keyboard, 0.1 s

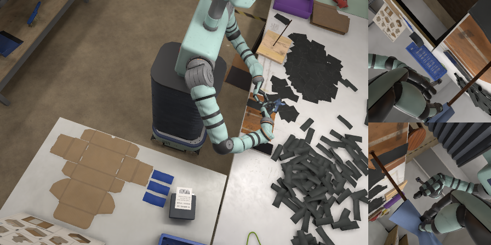R 596 1070 615, 79 0 61, -61 6 79, 0, tips 12 31 106, 18 41 105, 4 40 106. L 574 1112 659, 66 14 -74, 75 -3 66, 18, tips 13 -24 104, 18 -54 106, 4 -54 105. Base. Camera 1992, 9 91 41, 100 -10 0

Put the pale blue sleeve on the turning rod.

R> f3 w1 k1 l1
